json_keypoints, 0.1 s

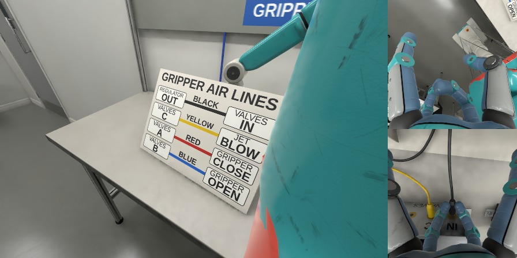R 285 -579 56, -3 3 -100, 73 -69 -4, 95, tips 0 -95 109, 95 0 109, 0 14 125, -14 0 125. L 416 47 602, 0 0 -100, 0 -100 0, 50, tips 0 32 123, 73 0 123, 0 -32 123, 17 0 79. Base. Head -57 35. Camera 123 -73 411, 44 -69 -58, -84 -54 0
{"right": {"points": [288.9, -583.1, 176.3, 243.4, -539.7, 59.0, 327.1, -618.9, 53.9], "thumb": [0.0, -94.7, 108.7], "index": [95.0, 0.0, 109.1], "middle": [0.0, 14.0, 124.7], "ring": [-13.9, 0.0, 124.7]}, "left": {"points": [416.1, 47.0, 721.6, 415.8, 12.0, 601.6, 415.9, 81.9, 601.6], "thumb": [0.0, 31.6, 123.1], "index": [72.8, 0.0, 123.1], "middle": [0.0, -31.6, 123.3], "ring": [17.1, 0.0, 79.4]}, "base": [0.0, 0.0, 0.000], "head": [-0.999, 0.618]}

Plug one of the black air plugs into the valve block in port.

{"right": {"points": [289.6, -584.4, 175.2, 249.3, -548.5, 56.8, 322.3, -617.5, 53.7], "thumb": [0.0, -95.5, 108.1], "index": [95.0, 0.0, 109.7], "middle": [0.0, 2.1, 119.0], "ring": [-2.3, 0.0, 119.9]}, "left": {"points": [416.0, 46.4, 721.6, 415.7, 11.7, 601.6, 415.9, 81.1, 601.6], "thumb": [0.0, 31.8, 123.0], "middle": [0.0, -31.3, 123.3], "ring": [17.0, 0.0, 79.4]}, "base": [0.2, 0.0, 0.000]}
